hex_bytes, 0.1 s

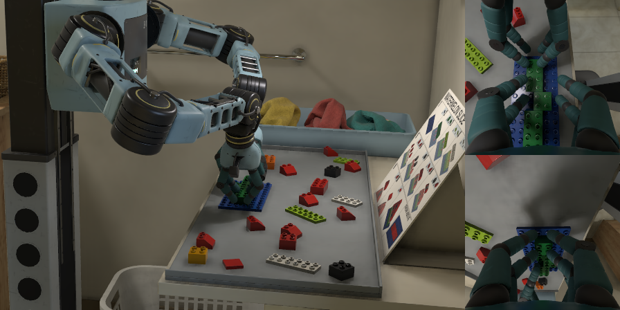R 35 514 1605, 6 94 34, -99 0 17, 13, tips 19 -15 131, 19 14 131, -19 14 131, -19 -14 131. L 30 503 1677, -10 82 -57, -99 0 17, 44, tips 19 30 131, 19 -30 131, -19 -30 132, -19 30 131. Base. Camera 559, 1 26 97, 100 -3 0

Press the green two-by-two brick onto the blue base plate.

8097FA814800800800E2B8008008008008008008008008008008008007E68018278008008009B9800800800800800800800800800800800800800800800
